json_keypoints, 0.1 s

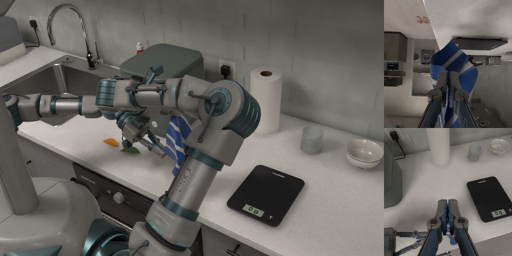R 462 -2 313, 79 -19 -58, -23 -97 0, 2. L 459 64 144, -1 -88 -47, 100 -1 0, 2. Base. Camera -233 -583 888, 65 49 -58, 56 -82 -7
{"right": {"points": [367.3, 19.8, 382.3, 464.9, 8.1, 312.6, 459.9, -12.9, 312.5]}, "left": {"points": [459.8, 170.2, 199.9, 469.9, 64.1, 143.7, 448.3, 64.3, 143.6]}, "base": [0.0, 0.0, 0.000]}

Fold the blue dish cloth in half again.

{"right": {"points": [367.2, 19.8, 382.3, 464.6, 7.5, 312.6, 460.0, -12.2, 312.6]}, "left": {"points": [459.7, 170.1, 200.0, 469.1, 64.1, 143.7, 449.1, 64.3, 143.6]}}
